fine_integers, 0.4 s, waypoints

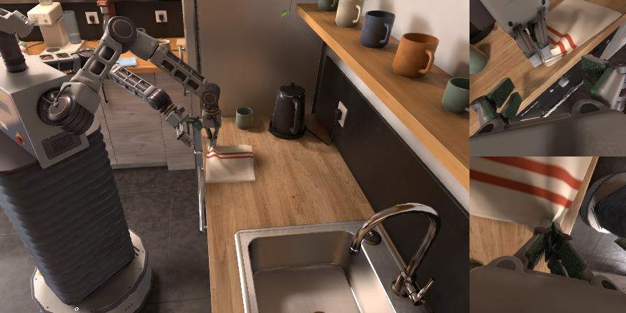R 551 -408 34, 0 -1 -100, -64 77 0, 3. L 519 -338 51, 22 -75 -62, -96 -29 0, 112. Camera -359 -1255 898, 62 49 -61, 63 -78 1
55076,-40830,3364,10710,-29494,72,251,51907,-33779,5050,19587,-14565,9395,11200

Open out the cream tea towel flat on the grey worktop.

55103,-41297,4571,10714,-29491,75,0,51922,-33794,5038,19593,-14567,9393,11200
